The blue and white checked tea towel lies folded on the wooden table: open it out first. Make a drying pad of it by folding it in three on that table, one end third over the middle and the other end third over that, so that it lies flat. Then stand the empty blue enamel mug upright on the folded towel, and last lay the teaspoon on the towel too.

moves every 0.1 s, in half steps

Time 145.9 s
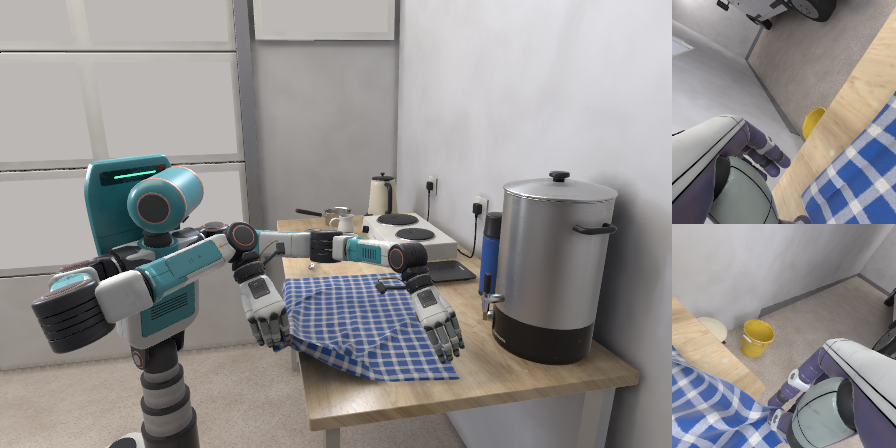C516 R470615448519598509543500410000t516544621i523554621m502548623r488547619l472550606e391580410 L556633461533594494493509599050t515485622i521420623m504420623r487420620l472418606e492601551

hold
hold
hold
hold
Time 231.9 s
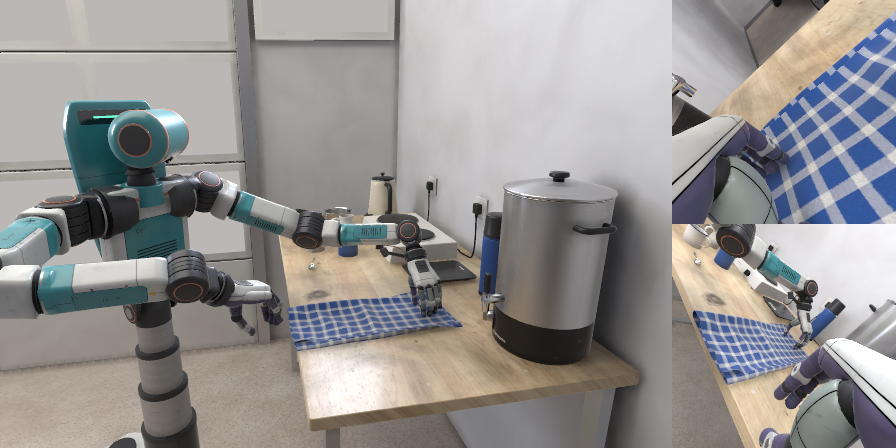C516 R458609453519597518569474568030t515525622i521570623m504570623r487570619l472572608e357565402 L560643534504600499477502597059t514489622i521415623m504415623r487415619l473413605e478597579

L512504502t501501500
L519504505t501501500
L524504505
L525504507
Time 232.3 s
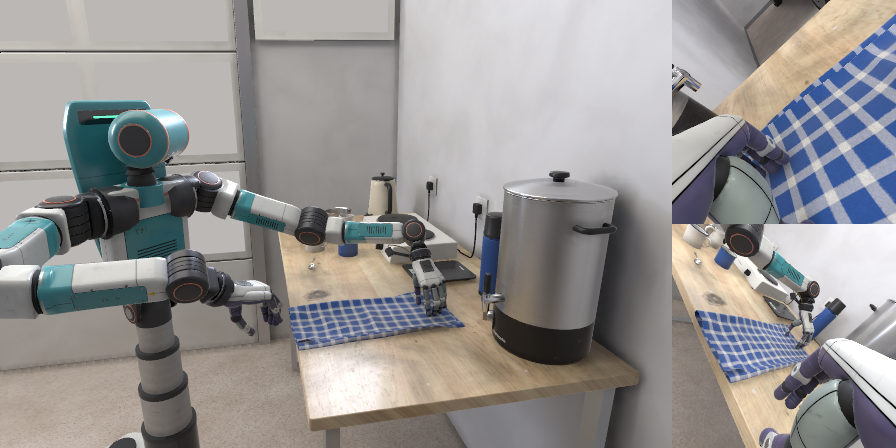C516 R458610453518597518568474568030t515525622i521570623m504570623r487570619l472572608e357565402 L564643534504600499477502597060t517490622i521415623m504415623r487415619l473413605e480592574

L525504507t498501500
L518504505t497501500
L508504503e512454467
L503502503e506478484
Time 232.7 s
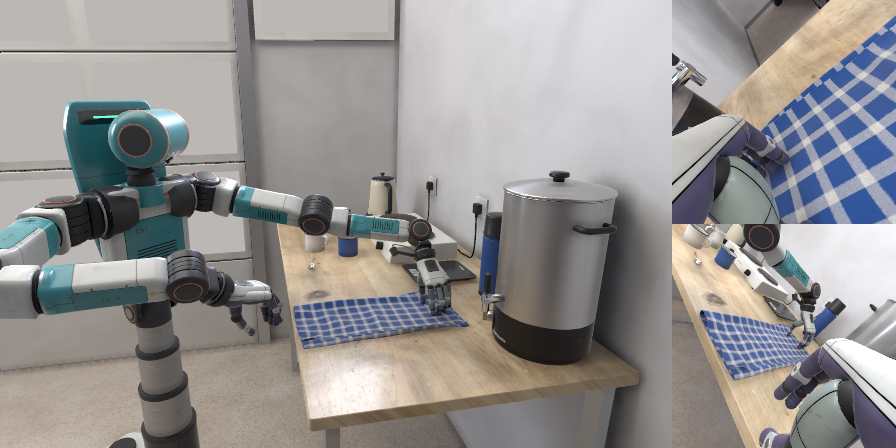C516 R458610453518597518568474568030t515525622i521570623m504570623r487570619l472572608e357565402 L567643535504600499477502597060t516490622i521415623m504415623r487415619l473413605e484581566

L503486503t497501501e501502506
L504470505t497501501e497516523
L500458509499498498500t499500500e490536548
L490458513499496498500t501499500
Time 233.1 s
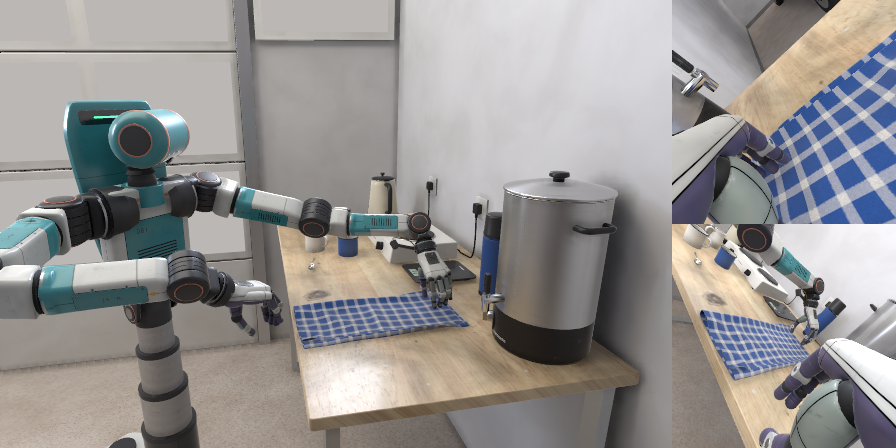C516 R458610453518597518568474568030t515525622i521570623m504570623r487570619l472572608e357565402 L567637536505600499476502597061t514491622i521415623m504415623r487415619l473413605e483585571

L484454522498494496500
L477444532497492493500
L469438540497490493500
L466434541497488493500
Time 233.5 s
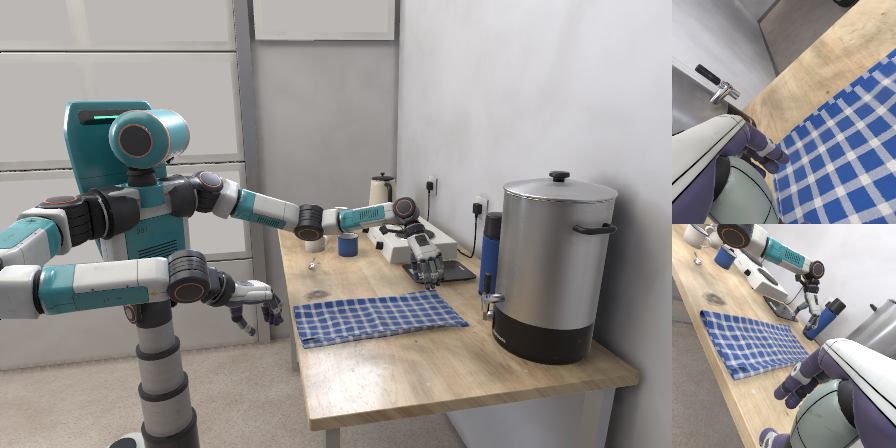C516 R458610453518597518568474568030t515525622i521570623m504570623r487570619l472572608e357565402 L562625543510599498469505595060t515490622i521415623m504415623r487415619l473413605e478593588

L472446532497492493500
R498498501 L486472517
L497494503
R504502500 L502502499
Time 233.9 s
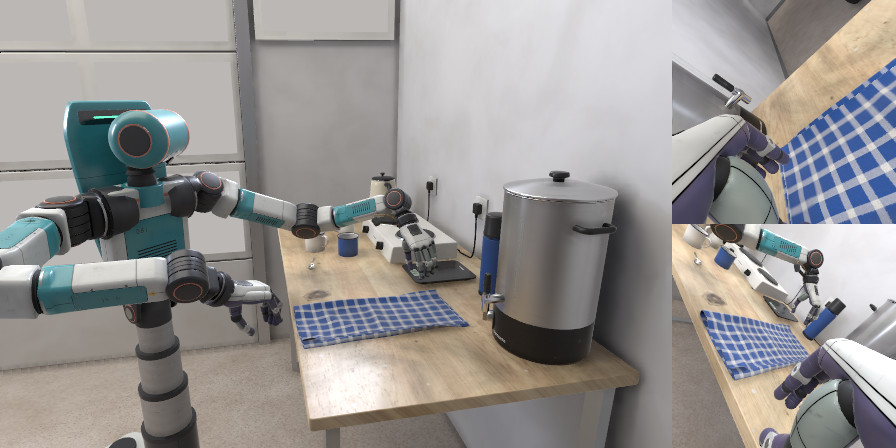C516 R458610453518597518568474568030t515525622i521570623m504570623r487570619l472572608e357565402 L559620546513599497467507594060t515490622i521415623m504415623r487415619l473413605e474594597

R501500502
hold
Lt500504500i501495499m500497500r500504500l500501500
Lt500511501i502489498m501491501r500520496l501512502
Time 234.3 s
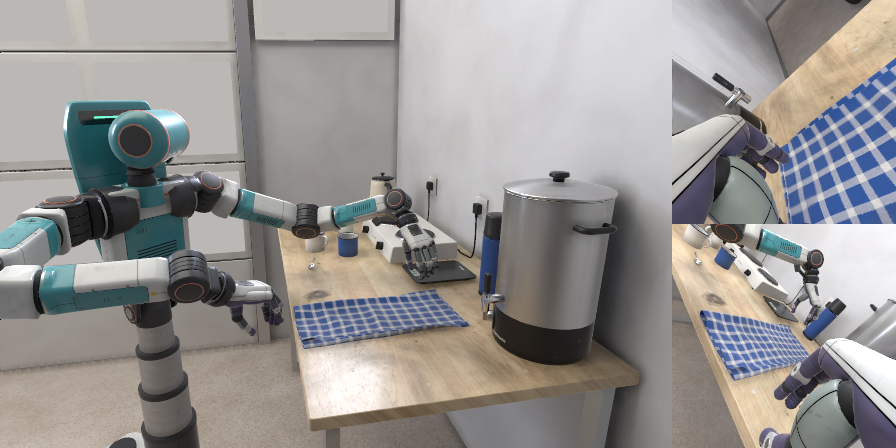C516 R458610453518597518568474568030t515525622i521570623m504570623r487570619l472572608e358565402 L559620546512599497467507594065t515492622i522412623m504413623r487418619l473415605e474594596

Lt500517500i502484496m502484500r501538483l505535496
Lt500516499i502487496m502484499r503543470l508546480
Li501492498m501489499r504532465l507537468
Ll505519471
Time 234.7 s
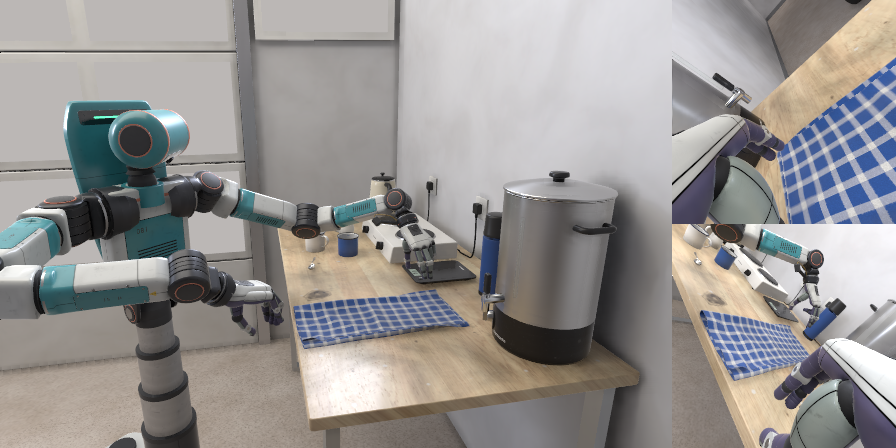C516 R458610453518597518568474568030t515525622i521570623m504570623r487570619l472572608e358565402 L559620547512599497467507594093t515509622i524397619m506396623r491466585l480464583e474594596

Ll503506483
hold
L487494516501494502500r500501498
L467486554499480503500l501501499
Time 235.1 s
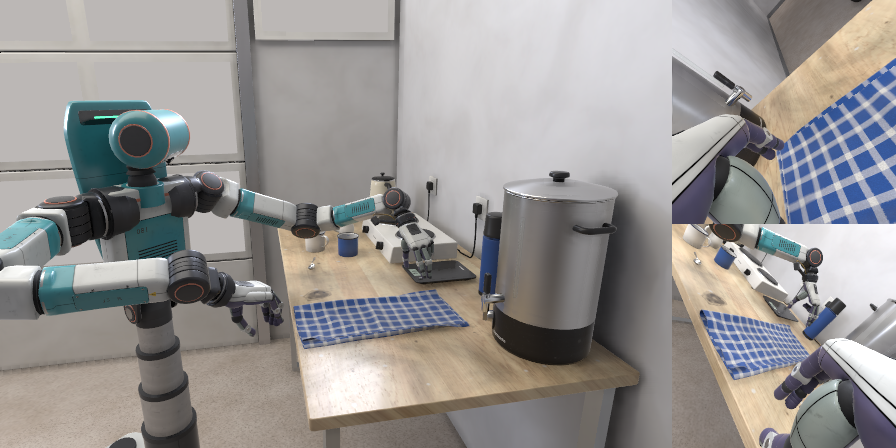C516 R458610453518597518568474568030t515525622i521570623m504570623r487570619l472572608e357565402 L557619549512599498463506593093t515510622i524396619m506395623r491469579l481467572e474594598

L450480585499470503500
L443478595499468503500r500500499
L443478590498468505500e435484596
L445480585498470505500e434500574
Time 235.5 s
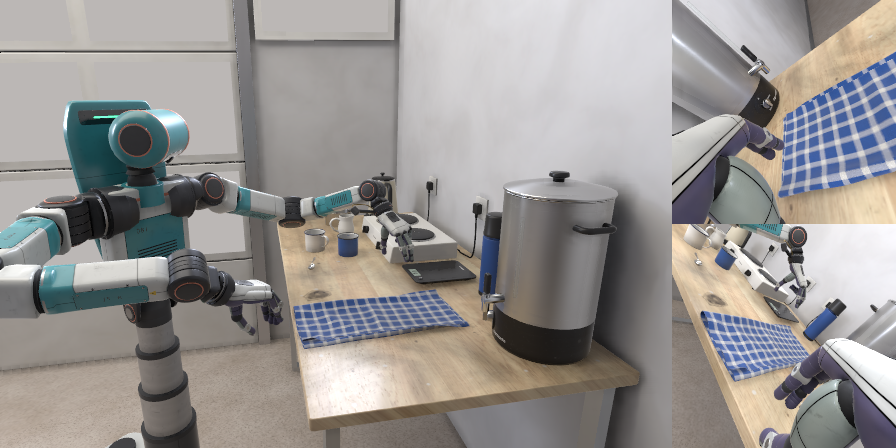C516 R458610453518597518568474568030t515525622i521570623m504570623r487570619l472572608e358565402 L545614569510599499441506581093t515510622i524396619m506395623r491469578l481468571e460593621

L448480586500470504500e438516553
L450482590500468504500e442528536
L453486592498466505500
L458492595501464506500
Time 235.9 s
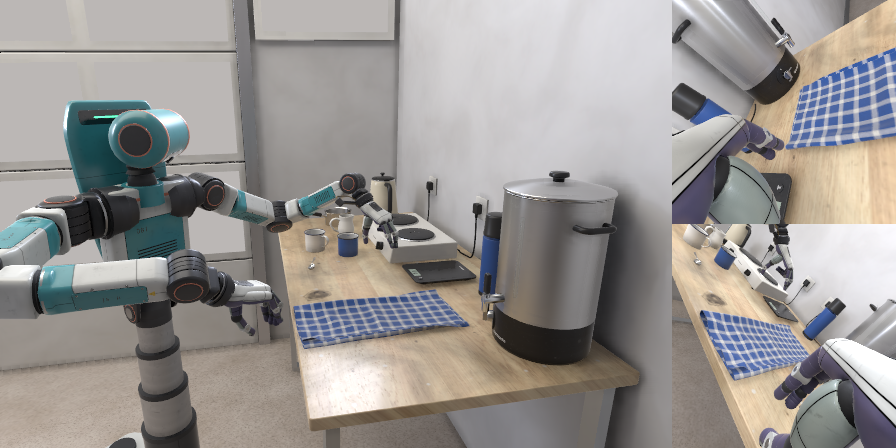C516 R458610453518597518568474568030t515525622i521570623m504570623r487570619l472572608e357565402 L534611588508600500424506564093t515510622i524396619m506395623r491469578l481468571e446599630

R501500502 L463498597501462506500
L466500598500462504500
L468502597500462504500
L467502595500462504500
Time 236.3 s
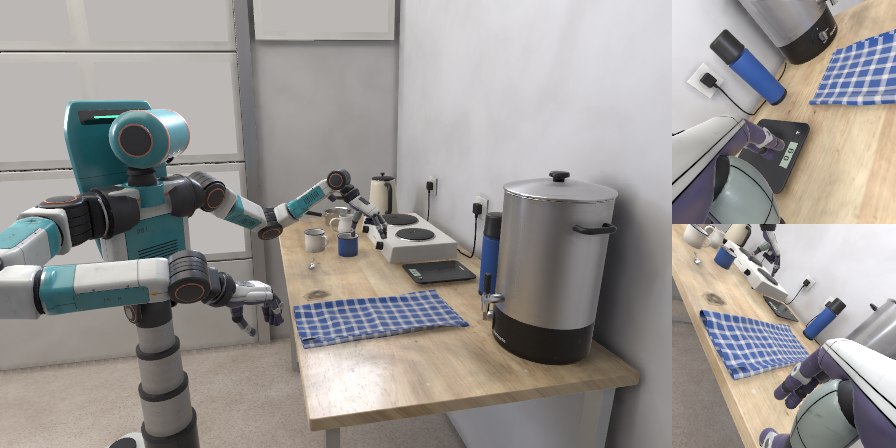C516 R458610453518597518568474568030t515525622i521570623m504570623r487570619l472572608e358565402 L527611608505600501408504540093t515510622i524396619m506395623r491469578l481468571e436606632

L467502595498464505500
L469502594498464505500e463504516
R502500499 L470504596500462504500
L468502597500462504500
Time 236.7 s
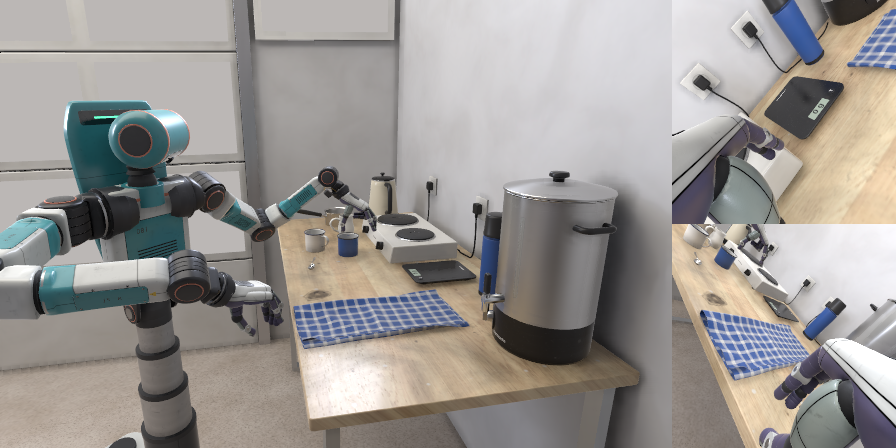C516 R458610453518597518568474568030t515525622i521570623m504570623r487570619l472572608e357566402 L519611629503600501401503513093t515510622i524396619m506395623r491469578l481468571e428608634

R498498501 L466504593500462504500
L470508587500466504500
L476516580500474504500
L481524572499486503500
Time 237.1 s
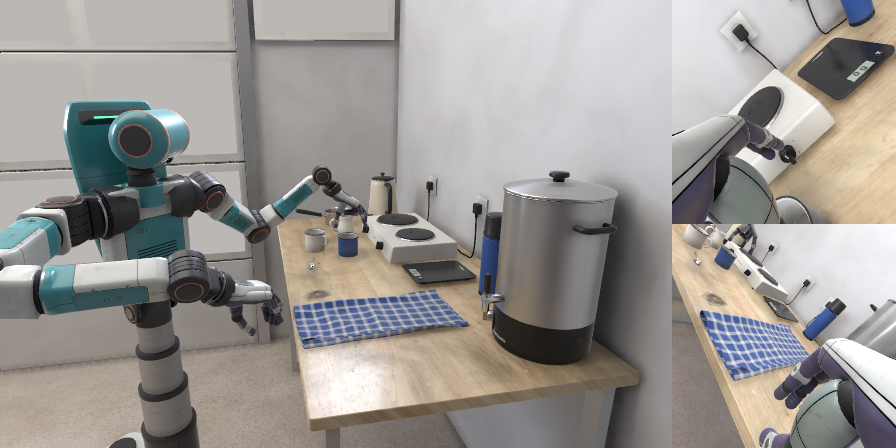C516 R458610453518597518568474568030t515525622i521570623m504570623r487570619l472572608e358565402 L513613647500600500400500491093t515510622i524396619m506395623r491469578l481468571e423609635

L486530563
L488534558
L489528546
L494514522
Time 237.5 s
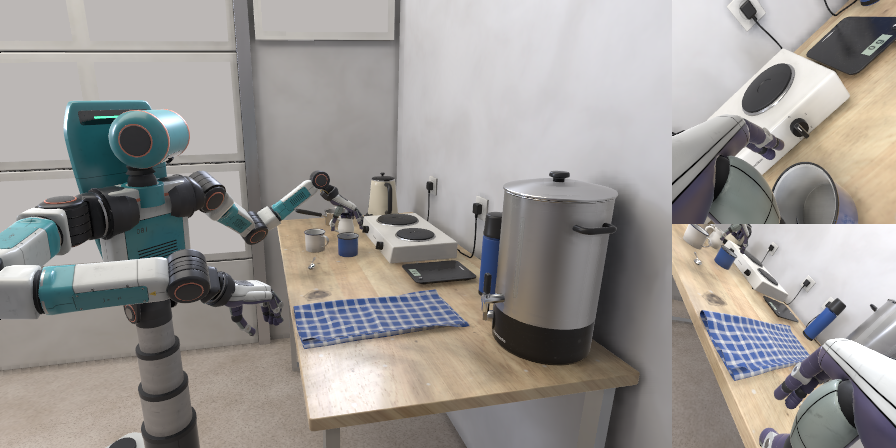C516 R458610453518597518568474568030t515525622i521570623m504570623r487570619l472572608e357565402 L511619658500600499400500490093t515510622i524396619m506395623r491469578l481468571e420611635

hold
hold
hold
L502514506
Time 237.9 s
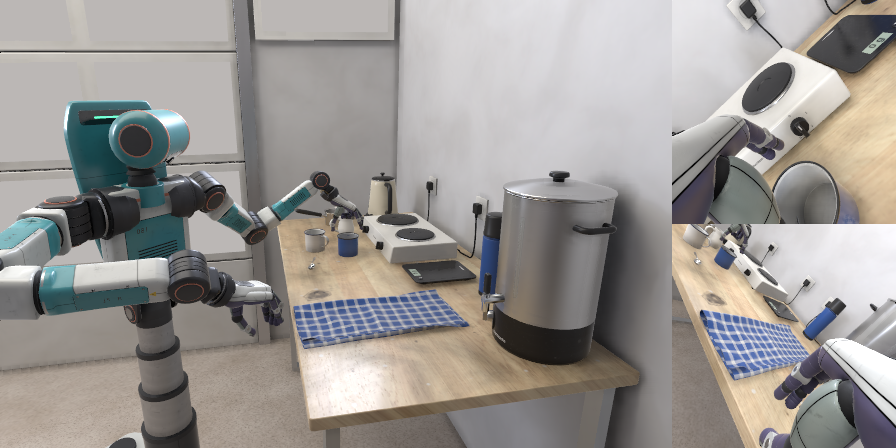C516 R458610453518597518568474568030t515525622i521570623m504570623r487570619l472572608e357565402 L511619658500600500400500490093t515510622i524396619m506395623r491469578l481468571e420611635

R498498501 L503530512
L504540509
L505542502
L504546498
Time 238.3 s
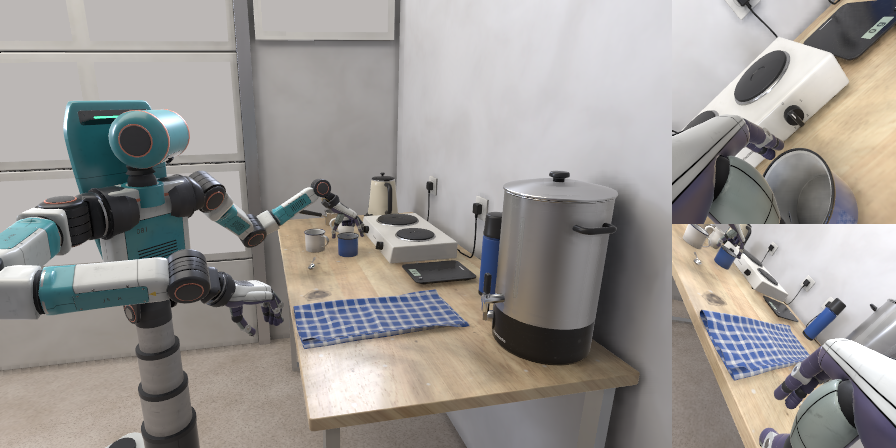C516 R458610453518597518568474568030t515525622i521570623m504570623r487570619l472572608e357565402 L512628660500600500400500490093t515510622i524396619m506395623r491469578l481468571e419613633

L500544500
L498528501
hold
hold
hold
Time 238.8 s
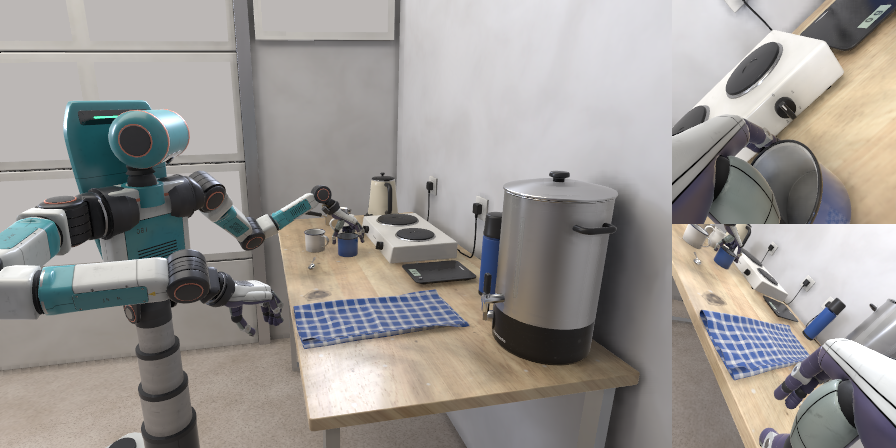C516 R458610453518597518568474568030t515525622i521570623m504570623r487570619l472572608e357565402 L512633660500600500400500490093t515510622i524396619m506395623r491469578l481468571e418615632

hold
hold
L497498503
hold
hold
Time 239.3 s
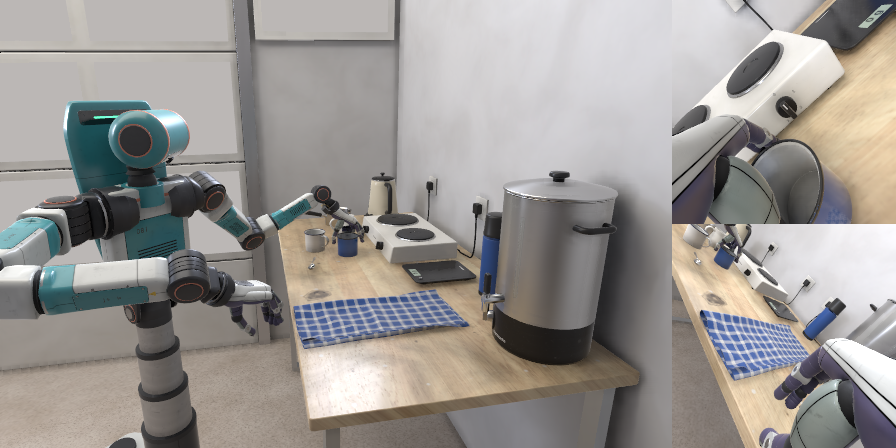C516 R458610453518597518568474568030t515525622i521570623m504570623r487570619l472572608e357565402 L512633660500600500400500490093t515510622i524396619m506395623r491469578l481468571e418615632

hold
Lt500496500i500503501m500504500
Lt500494500i500505501m500505500
Lt500494500i500501500m500505500
Lt500494500i500498499m500505500
Lt501500500m500505500
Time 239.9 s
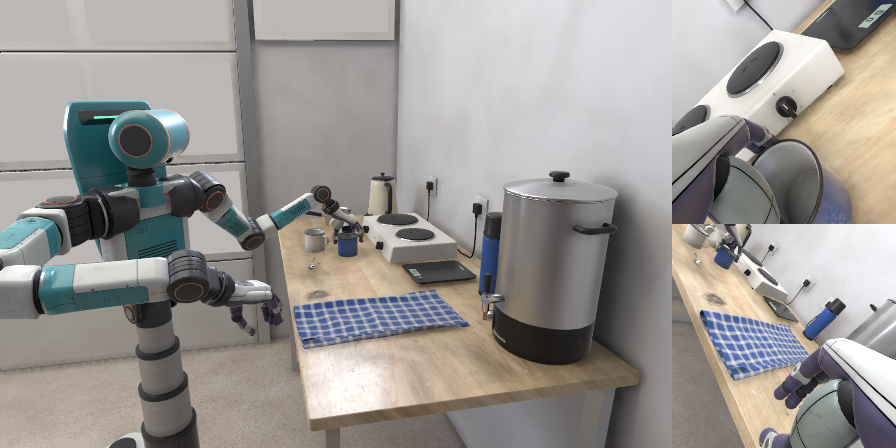C516 R458610453518597518568474568030t515525622i521570623m504570623r487570619l472572608e357565402 L512633660500600500400500490089t515503622i524398619m506401623r491469578l481468571e418615632

Lt500502500m500505500
Lm500505500
Lt500501500m500505500
Lm500505500
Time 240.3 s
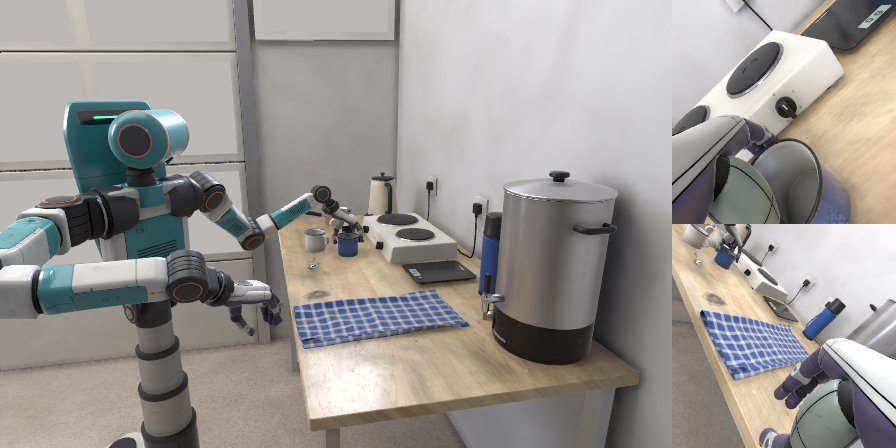C516 R458609453518597518569474568030t515525622i521570623m504570623r487570619l472572608e357565402 L512633660500600500400500491088t515505622i524397619m506408623r491469578l481468571e418615632

Lm500505500
Lm500501500
Lt500493501i500503501m500502500r500500499l501500499
Lt500487501i500505502m500505500r500501496l502500497
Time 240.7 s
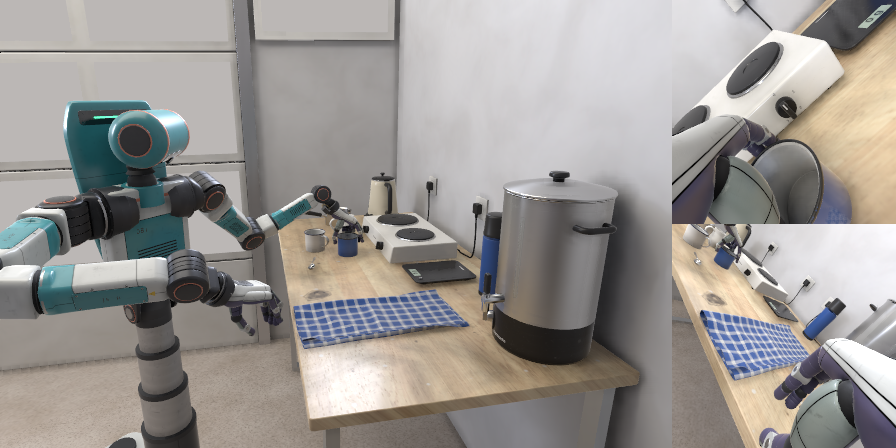C516 R458610453518597518568474568030t515525622i521570623m504570623r487570619l472572608e357565402 L512633660500600500400500490086t515504622i524397619m506410623r491469578l481468571e418615632

Lt500483501i500507502m500508499l502501496
Lm500509500r500501496l502501496
Lt500486500i499507502m500511499r500501496l502501496
Lr500501496l502501496
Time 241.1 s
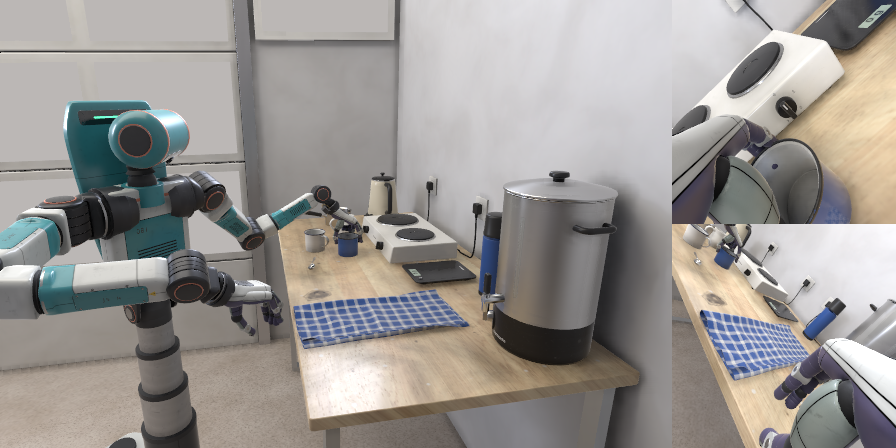C516 R458610453518597518568474568030t515525622i521570623m504570623r487570619l472572608e357565402 L512633660500600500400500490080t515500622i524400620m506410623r492470574l483469566e418615632

Lr500501496l501501496
Lr500501496l501500496
L500486500
L498462496m500509500r500501496l501500498
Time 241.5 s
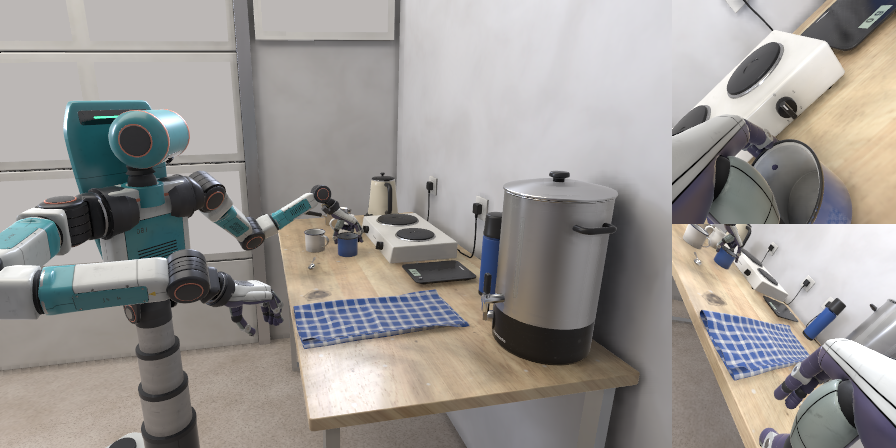C516 R458610453518597518568474568030t515525622i521570623m504570623r487570619l472572608e357566402 L512632660500600500400500490081t515501622i524399620m506411623r492471570l484470560e418615632

L504444483502502499500r500501496l500500498
L507446462501504502500
L511456441500506500500r500500496l500499499
L518462420500510500500e513492501
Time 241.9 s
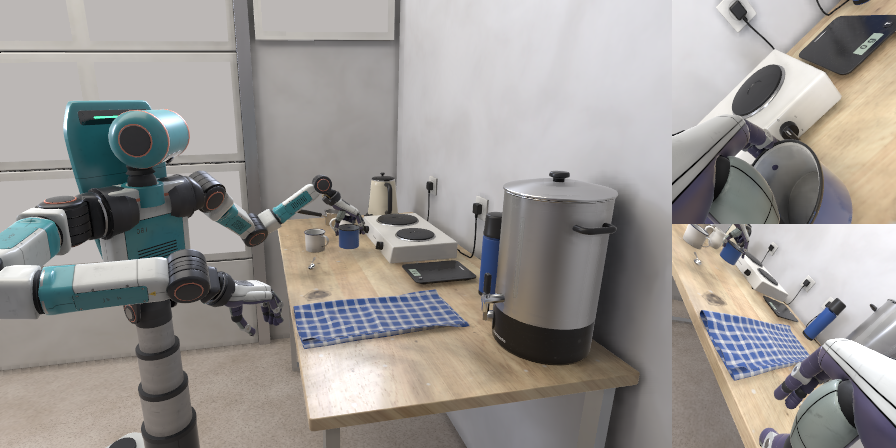C516 R458610453518597518568474568030t515525622i521570623m504570623r487570619l472572608e357565402 L513622652500600500400500493081t515501622i524399620m506411623r492472567l483470558e421612633

L520470406500512500500e517492499
L522476399500512500500e523494497
L523484398498514501500
L526490399498516501500r500499497l501500500
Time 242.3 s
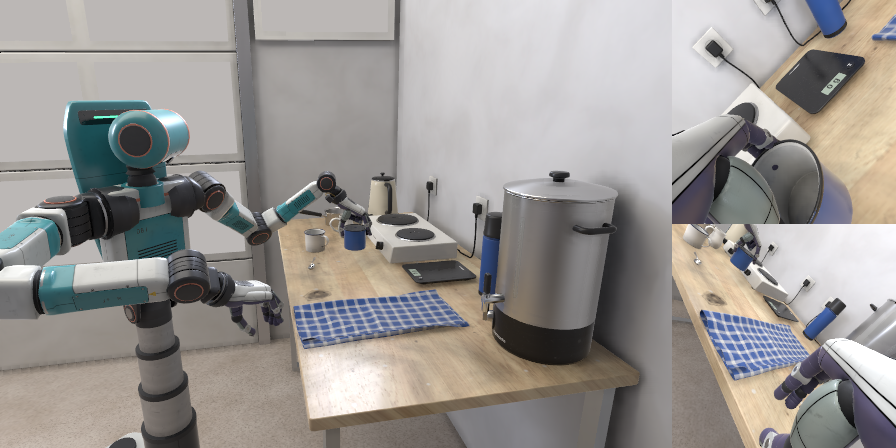C516 R458610453518597518568474568030t515525622i521570623m504570623r487570619l472572608e357565402 L519617631500600501400499503081t515501622i524399620m506411623r492472565l483469557e425611633

L528496398498518501500
L528498398499518498500
L530500398499518498500
L528500398497518499500
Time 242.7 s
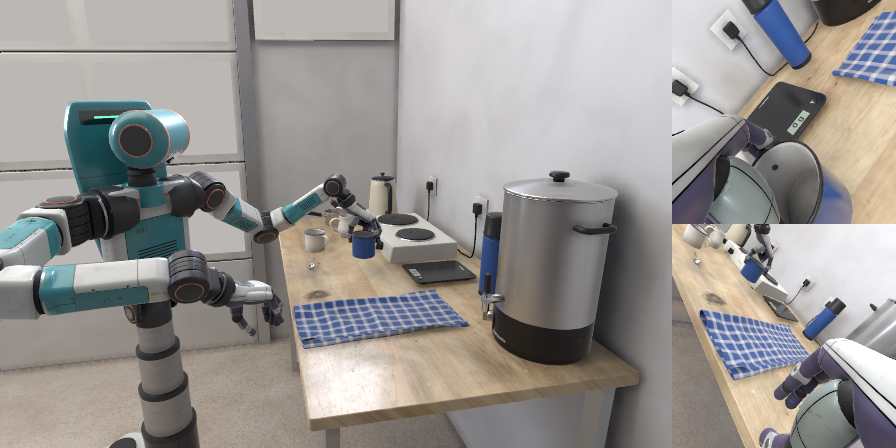C516 R458610453518597518568474568030t515525622i521570623m504570623r487570619l472572608e358565402 L525617608499600501401499516081t515501622i524399620m506411623r492471564l483469556e433609631

L529500400497520499500
L530502398500520500500
R499500498 L531502395500518500500
L531500395497518499500
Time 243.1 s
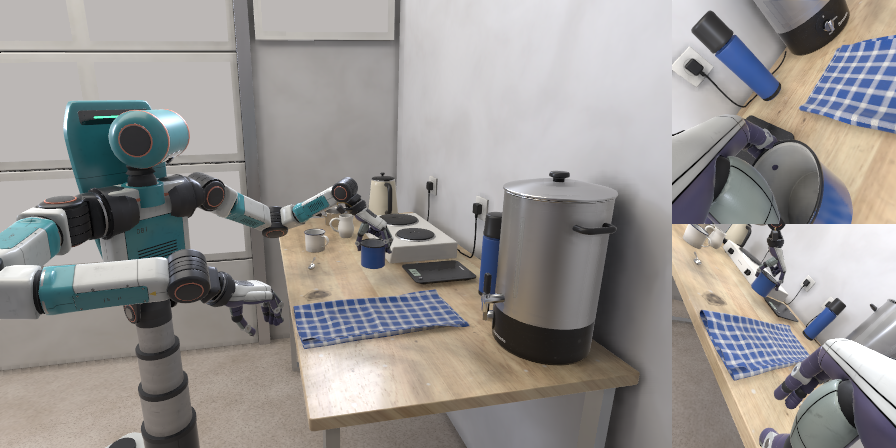C516 R458610453518597518568474568030t515525622i521570623m504570623r487570619l472572608e357565402 L532617586499600501405499530081t515501622i524399620m506411623r492471564l483469556e444603629

L531500397497518499500
L530500398497518499500
L529500400497518499500
L528502403499518498500
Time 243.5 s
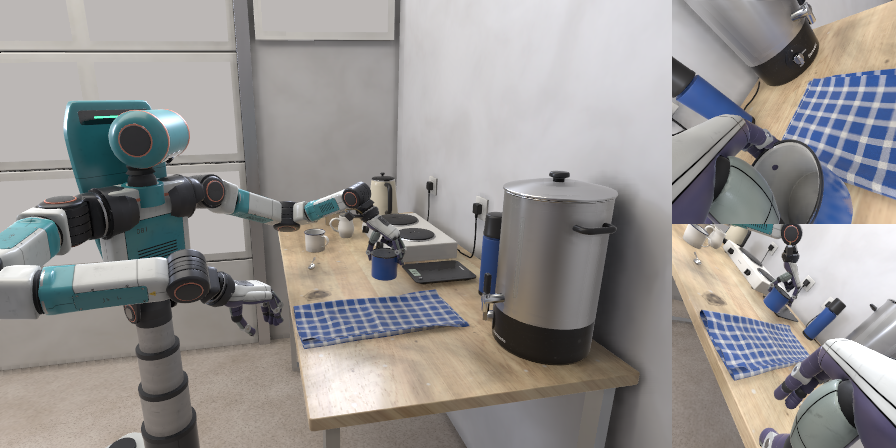C516 R458610453518597518568474568030t515525622i521570623m504570623r487570619l472572608e357565402 L539618563499600501410498543081t515501622i524399620m506411623r492471564l483469556e457597622

L527506407499516498500
L525510413497512499500
L520514421
L516518432
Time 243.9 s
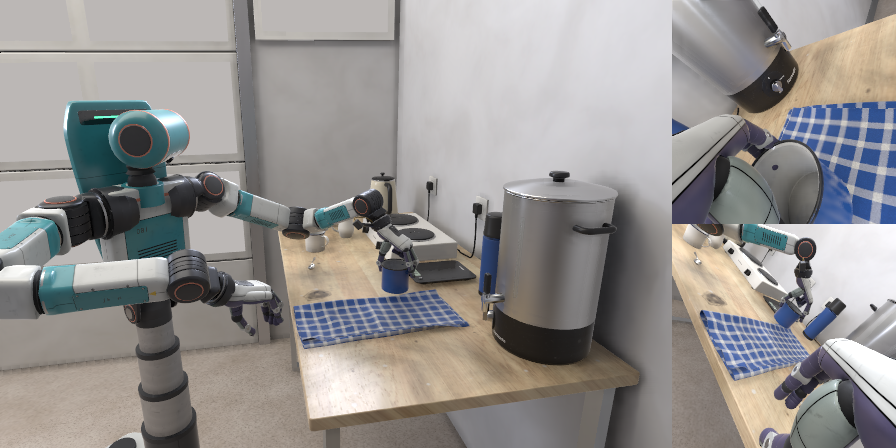C516 R458610453518597518568474568030t515525622i521570623m504570623r487570619l472572608e357565402 L544621545499600501414498550081t515501622i524399620m506411623r492471564l483469556e466600607

L514522437
L513524440499502498500
L508518453
L504506479499500498500
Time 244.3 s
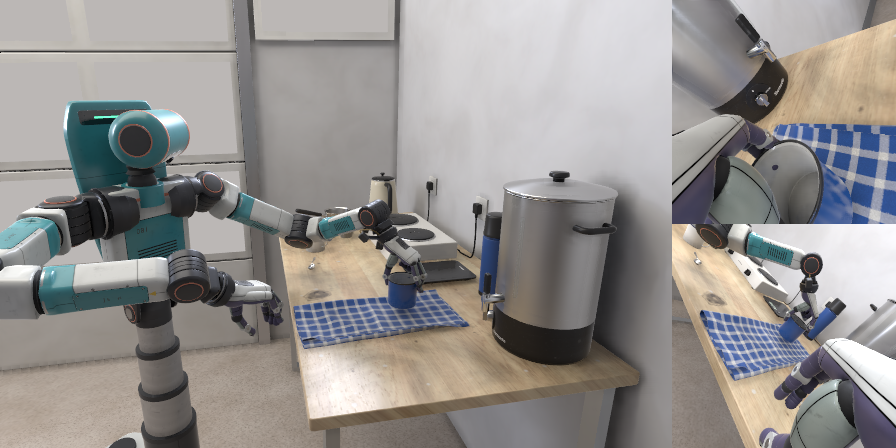C516 R458610453518597518568474568030t515525622i521570623m504570623r487570619l472572608e357565402 L547626532499600501414499551081t515501622i524399620m506411623r492471564l483469556e469604597

hold
hold
hold
hold
hold
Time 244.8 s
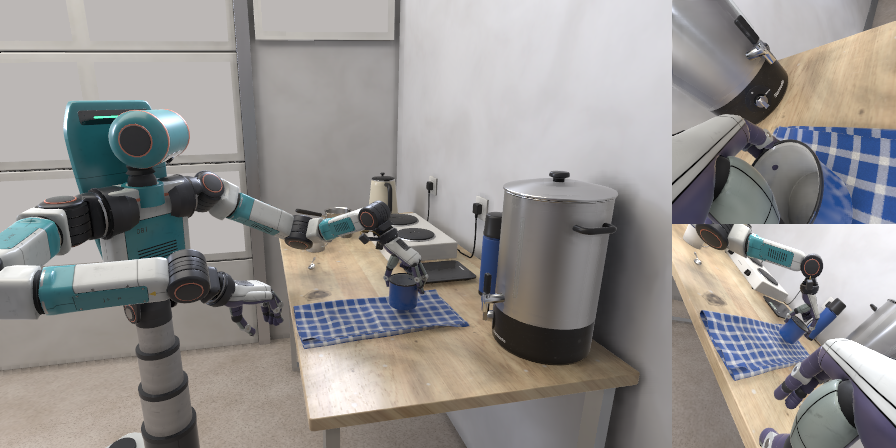C516 R458610453518597518568474568030t515525622i521570623m504570623r487570619l472572608e357565402 L548626532500600500414500551081t515501622i524399620m506411623r492471564l483469556e469604596

L499498498
hold
hold
hold
L500506500
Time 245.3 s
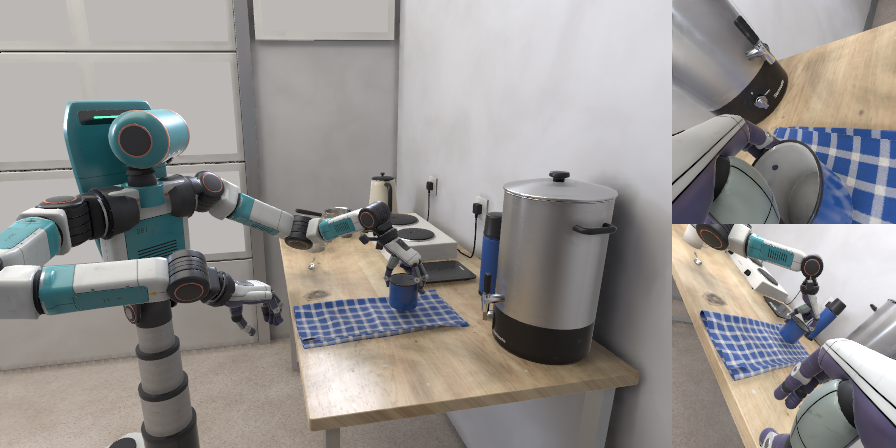C516 R458610453518597518568474568030t515525622i521570623m504570623r487570619l472572608e357565402 L548626531500600500414500551081t515501622i524399620m506411623r492471564l483469556e469604596

L500516500
L498520501
L498518501
L500518500
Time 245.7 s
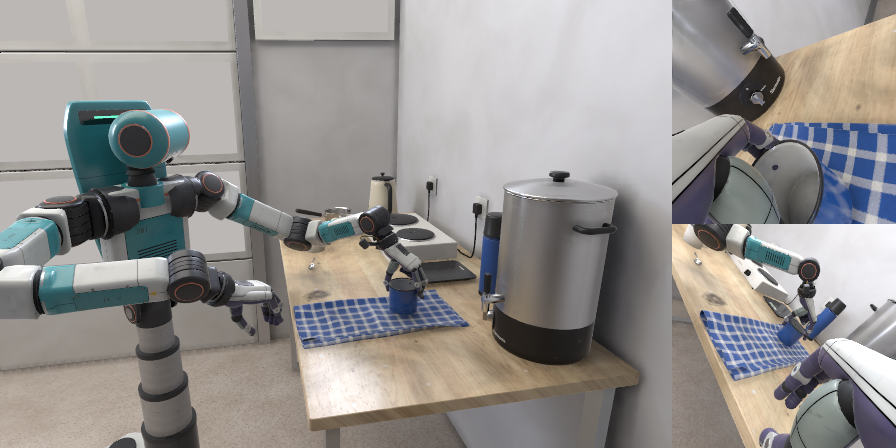C516 R458610453518597518568474568030t515525622i521570623m504570623r487570619l472572608e357565402 L548630531500600500414500551081t515501622i524399620m506411623r492471564l483469556e468605596

L500518500
hold
hold
hold
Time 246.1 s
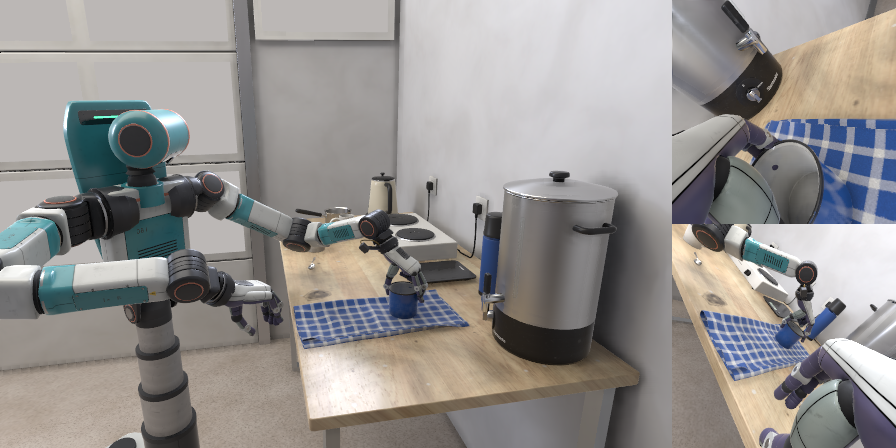C516 R458610453518597518568474568030t515525622i521570623m504570623r487570619l472572608e357565402 L548632531500600500414500551081t515501622i524399620m506411623r492471564l483469556e468606596

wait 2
L498500501t500492501i500503501m500504500r500500499
Lt500501500i500501500m500501500r500500501l500500501
L499498503i500499500m500499500r499500500l499500500
Lr500500499l500500499
Lt500501500i500499500m500499500r500500499l501500500
Li500499500m500499500l501500500
Lt500505500m500495500r500500501l500500501
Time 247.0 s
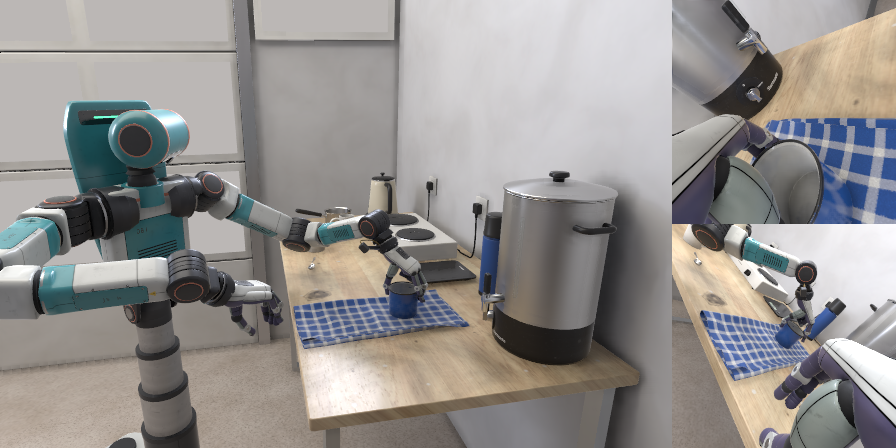C516 R458610453518597518568474568030t515525622i521570623m504570623r487570619l472572608e357565402 L548632532500600500414500551086t515504622i524397619m506409623r492471564l483470556e468606596

Lt500509500m500489500r499499507l500500506
Lm500487500r499499506l500501507
Lt500503500l500499507
Lt500499500m501496499r500499503
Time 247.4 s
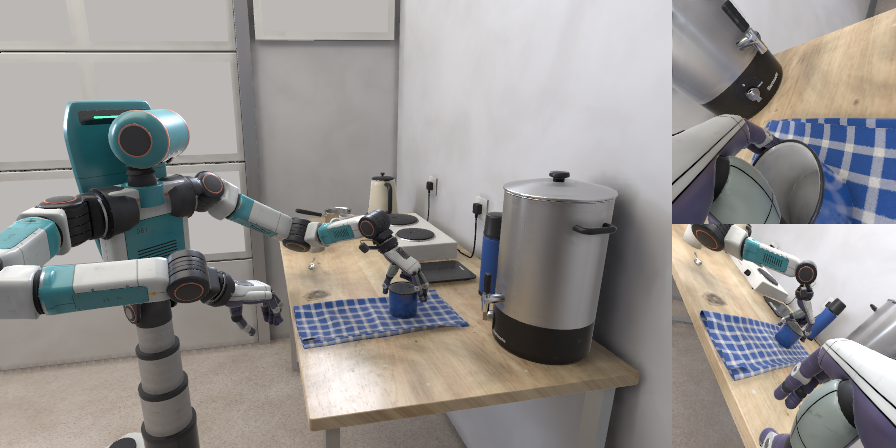C516 R458610453518597518568474568030t515525622i521570623m504570623r487570619l472572608e357565402 L548632532500600500414500551093t515511622i524396619m506396624r492470571l483470563e468606596

Lr500499503l500499503
Lr500499503
Lr500499503l500499502
Lr500499503l500499502
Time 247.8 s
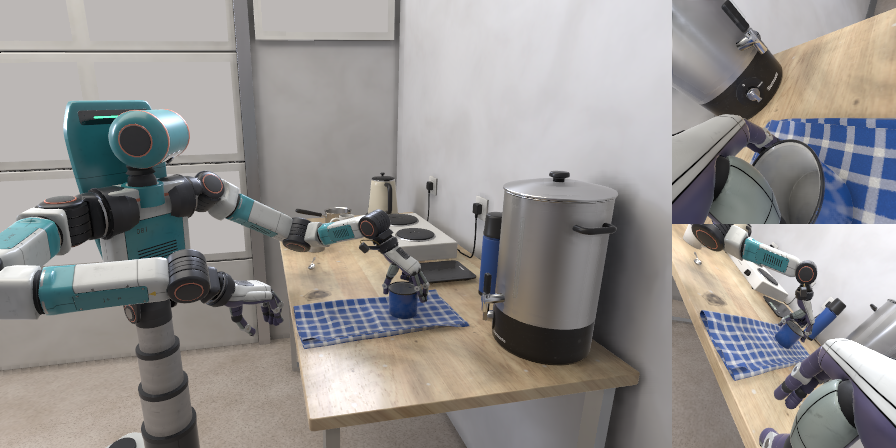C516 R458610453518597518568474568030t515525622i521570623m504570623r487570619l472572608e357565402 L548632532500600500414500551093t515510622i524396619m507395623r492469575l482469566e468606596

L498498501r500500503l500499505
hold
R498498501 L496498502
L498486501
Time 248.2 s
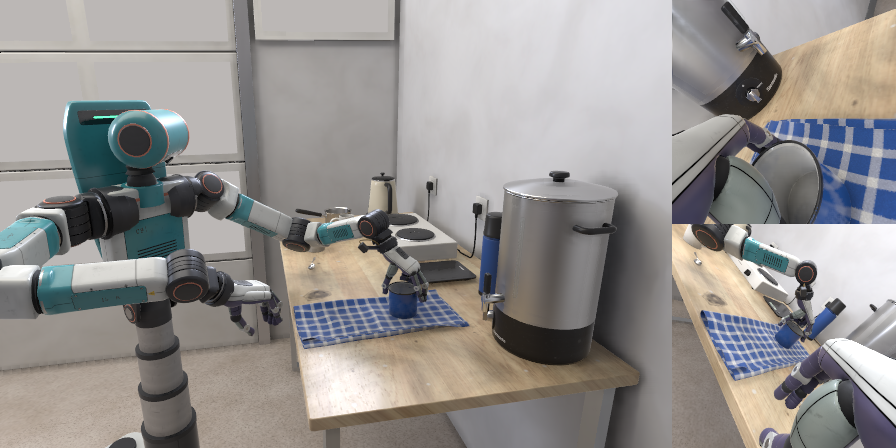C516 R458609453518597518568474568030t515525622i521570623m504570623r487570619l472572608e357565402 L547632531500600500414499551093t515510622i524396619m507395623r492469578l482468570e468606596

L499460503
L498440505
L496438506
Re497492499 L484448522500494500500
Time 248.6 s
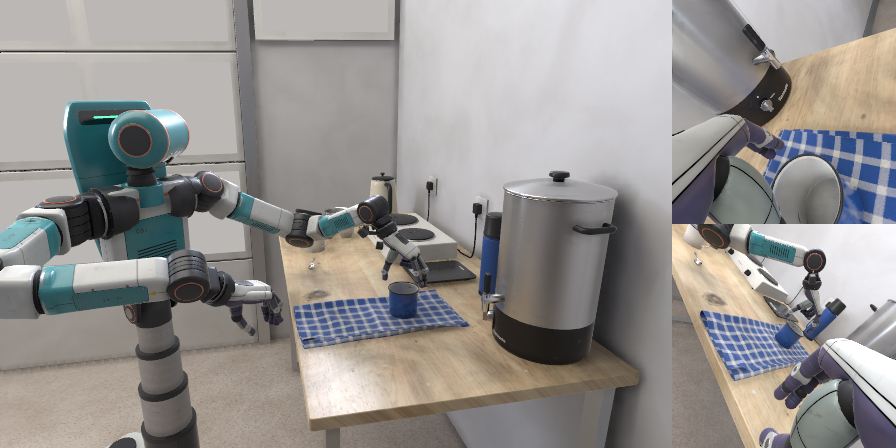C516 R458610453518597518568474568030t515525622i521570623m504570623r487570619l472572608e357566402 L547620533500600500414500550093t515510622i524396619m507395623r492469578l482468570e470602597

L461462550500486500500
L443470570500480500500
L437474582500478500500
L451480563501482502500
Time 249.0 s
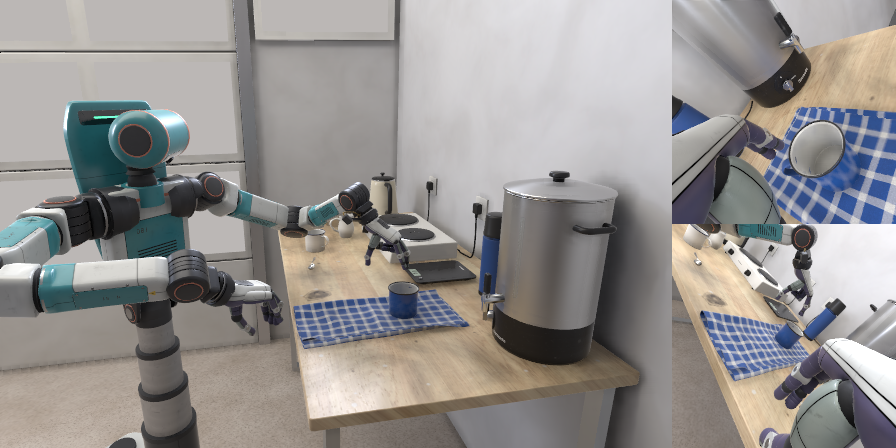C516 R458609453518597518568474568030t515525622i521570623m504570623r487570619l472572608e357565402 L535614548501600500407501537093t515510622i524396619m507395623r492469578l482468570e463599612

L476490530
hold
hold
hold
hold
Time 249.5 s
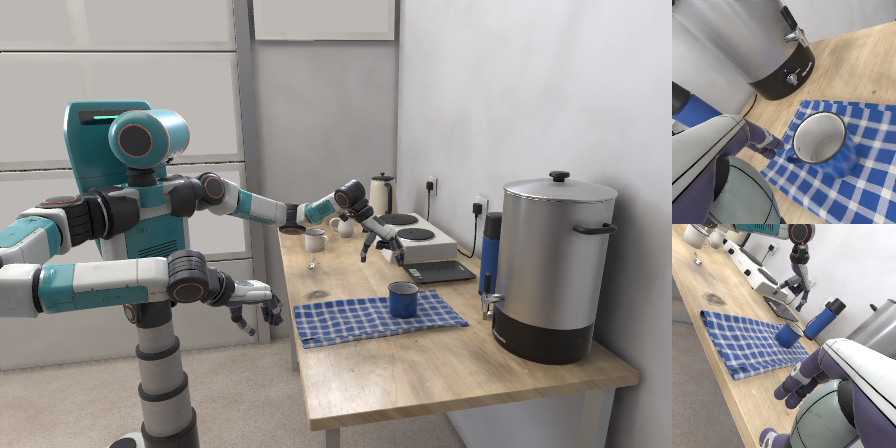C516 R458610453518597518568474568030t515525622i521570623m504570623r487570619l472572608e357565402 L533613550500600501406500535093t515510622i524396619m507395623r492469578l482468570e461598616

Li497500500m499514501
Li494500500m498539494
Li493500500m499559475
Li495500500m501550466
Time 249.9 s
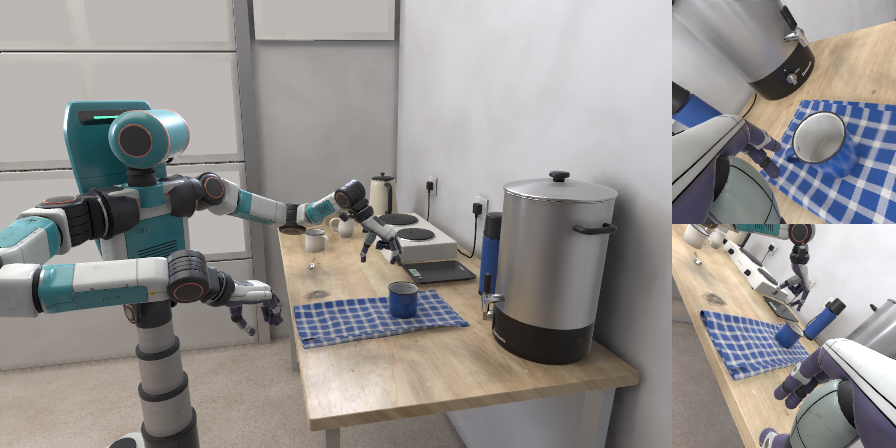C516 R458610453518597518568474568030t515525622i521570623m504570623r487570619l472572608e357565402 L533613550500600501406499535080t515510622i518396619m505435616r492469578l482468570e461598616

Lm501526477
hold
Lm500504493
hold
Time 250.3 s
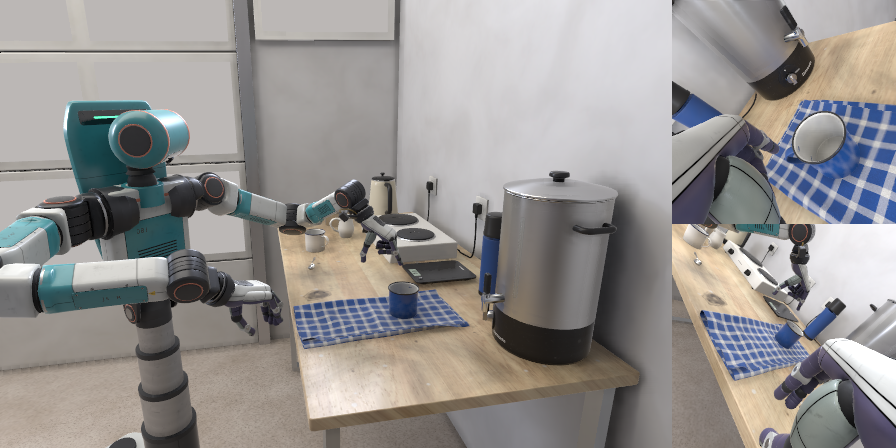C516 R458610453518597518568474568030t515525622i521570623m504570623r487570619l472572608e357565402 L533613550500600501406499535066t515510622i516396618m506462592r492469578l482468570e461598616

L487502516500498500500t500496500i499503501
L467506545500494500500t500493500i499506502
L454508564500492500500t500490500i499509503e446504556
L450508570500492500500t500490500i500510503e437520547
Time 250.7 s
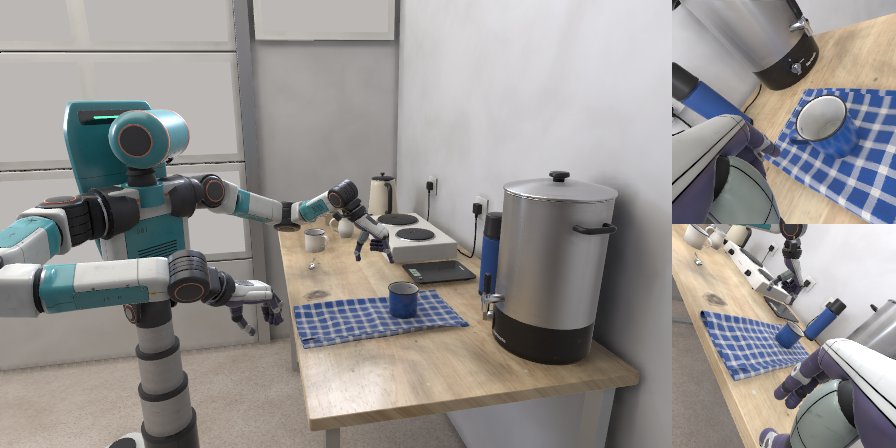C516 R458609454518597518568474568030t515525622i521570623m504570623r487570619l472572608e358565402 L527614558500600500405500531055t515503622i515402620m506464587r492469578l482468570e454598624

L453512566500490500500t500491497i500510498e436530534
L452512565500490500500t500489489i500510491
L451510567501492502500t500490487i500510485
L450510572501490502500t501491488i502510486
